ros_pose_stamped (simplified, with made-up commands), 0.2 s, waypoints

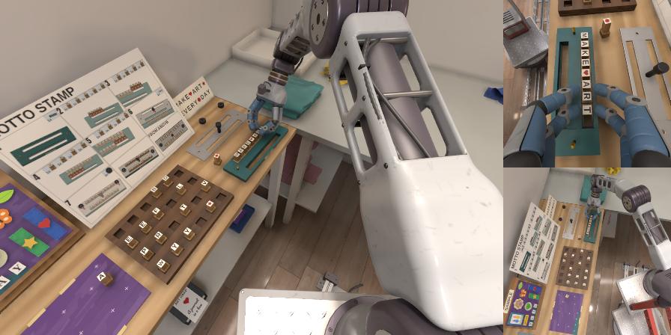R 866 189 34, -48 31 -82, 54 84 0, 19, tips 18 -18 146, 18 18 146, -18 18 146, -18 -18 146. Base. Head 2 52. Camera 278 193 578, 61 2 -79, 4 -100 0
pose: {position: {x: 0.8665, y: 0.1889, z: 0.0335}, orientation: {x: -0.270, y: -0.916, z: -0.083, w: 0.286}}
gripper: {position: 0.0193}
thumb: {thumb_x: 0.0184, thumb_y: -0.0176, thumb_z: 0.1464}
index: {index_x: 0.0184, index_y: 0.0178, index_z: 0.1462}
middle: {middle_x: -0.0184, middle_y: 0.0181, middle_z: 0.1461}
ring: {ring_x: -0.0184, ring_y: -0.0176, ring_z: 0.1461}
base: {forward: 0.0000, left: 0.0000, turn_left: 0.000}
head: {pan: 0.040, tilt: 0.910}

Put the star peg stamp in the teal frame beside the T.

pose: {position: {x: 0.8665, y: 0.1889, z: 0.0425}, orientation: {x: -0.270, y: -0.916, z: -0.083, w: 0.286}}
gripper: {position: 0.0219}
thumb: {thumb_x: 0.0184, thumb_y: -0.0196, thumb_z: 0.1464}
index: {index_x: 0.0184, index_y: 0.0198, index_z: 0.1462}
middle: {middle_x: -0.0184, middle_y: 0.0201, middle_z: 0.1461}
ring: {ring_x: -0.0184, ring_y: -0.0196, ring_z: 0.1461}
head: {pan: 0.042, tilt: 0.910}
